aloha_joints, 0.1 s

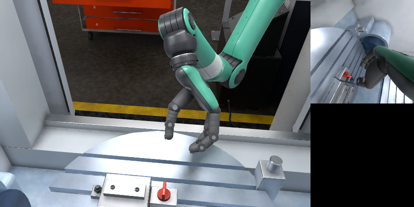R joints -49 28 111 42 -109 -109, 379 538 1114, 36 60 -71, -93 29 -23, 44, tips 22 26 153, 29 90 155, 6 90 154. Camera 402 983 1609, 7 -75 -66, -99 -10 0
[-0.849, 0.487, 1.932, 0.735, -1.897, -1.897, 0.37, 0.022, 0.026, 0.153, 0.029, 0.090, 0.155, 0.006, 0.090, 0.154]

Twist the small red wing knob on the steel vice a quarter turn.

done
